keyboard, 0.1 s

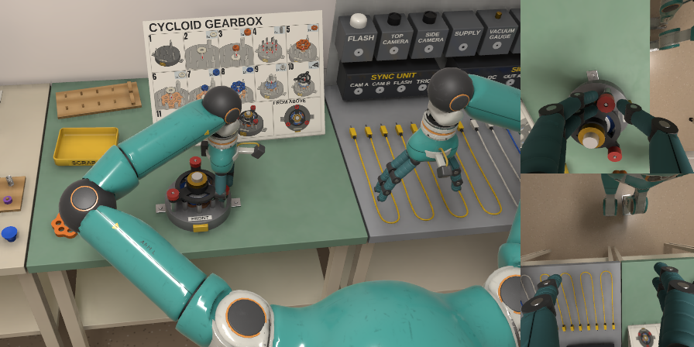R 332 875 815, 0 100 0, -99 0 -13, 126, tips 0 -75 146, 12 74 147, -12 74 147. L -42 991 908, 0 100 4, -6 4 -100, 26, tips 0 22 146, 12 -21 147, -12 -21 146. Base. Camera 1081, 3 72 69, 100 -4 0

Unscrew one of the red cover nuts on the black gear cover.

L> a1 e10
